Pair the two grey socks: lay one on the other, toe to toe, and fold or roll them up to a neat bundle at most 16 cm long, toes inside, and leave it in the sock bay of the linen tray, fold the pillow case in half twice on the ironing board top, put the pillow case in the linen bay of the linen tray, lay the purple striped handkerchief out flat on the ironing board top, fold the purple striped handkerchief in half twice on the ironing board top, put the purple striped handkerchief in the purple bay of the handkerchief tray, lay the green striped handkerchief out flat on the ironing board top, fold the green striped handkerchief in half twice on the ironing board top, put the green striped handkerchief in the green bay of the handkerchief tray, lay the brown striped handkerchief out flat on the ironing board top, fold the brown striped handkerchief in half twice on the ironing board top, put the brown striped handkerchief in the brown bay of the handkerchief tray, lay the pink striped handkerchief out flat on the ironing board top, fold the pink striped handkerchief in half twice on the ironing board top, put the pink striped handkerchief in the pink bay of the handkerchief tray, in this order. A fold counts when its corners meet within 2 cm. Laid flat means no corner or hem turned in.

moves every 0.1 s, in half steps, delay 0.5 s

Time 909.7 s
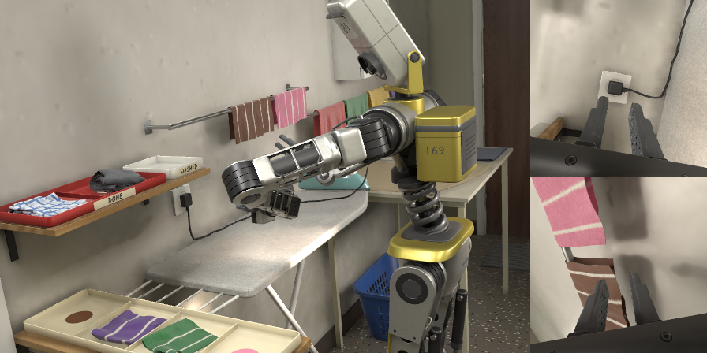C514 R501596781432441543450581531026e605599751 L468618680434503575502600497026e479584583

L507480584518494519500
L508472580518494519500
L507466576518494519500
L503462575518494519500
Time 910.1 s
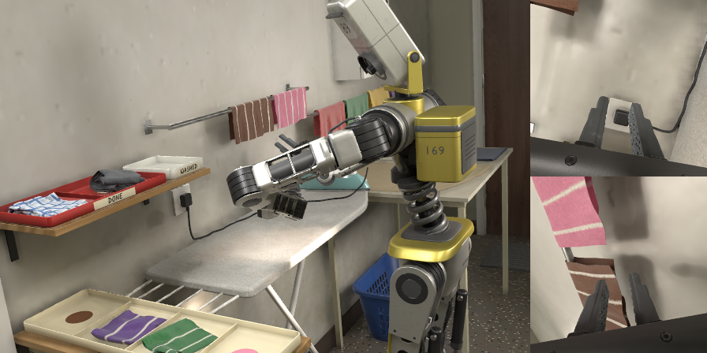C514 R501596781432441543450581531026e605599751 L472616698433488573492599508026e482592603

L498460571518494519500e550500579
L491454566520496521500
L489452555520498521500
L489464539515500516500
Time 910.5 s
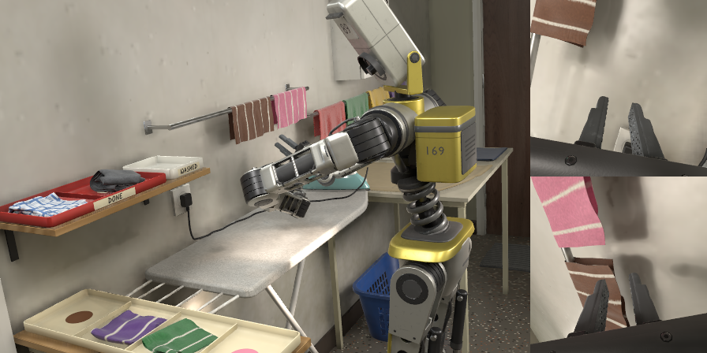C514 R501596781432441543450581531026e605599751 L474611717432469567477595522026e490596622

L491476522508502510500
hold
L496498501500500502500
hold
